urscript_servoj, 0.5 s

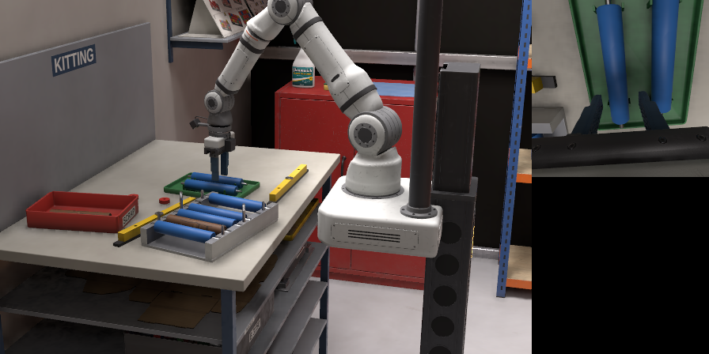R joints 16 35 111 0 33 -8, 540 -140 67, 1 0 -100, -14 -99 0, 48. Torso joints 548. Base. Camera -233 2004 780, 27 -91 -30, -96 -28 0
servoj([0.2854, 0.6066, 1.9426, 0.0038, 0.5774, -0.1467])
rq_move(144)
set_torso([0.548])
set_base([0.000, 0.000, 0.0000])

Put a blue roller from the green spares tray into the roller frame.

servoj([0.2760, 0.6923, 1.9237, 0.0094, 0.5233, -0.1424])
set_base([0.000, 0.000, -0.0002])
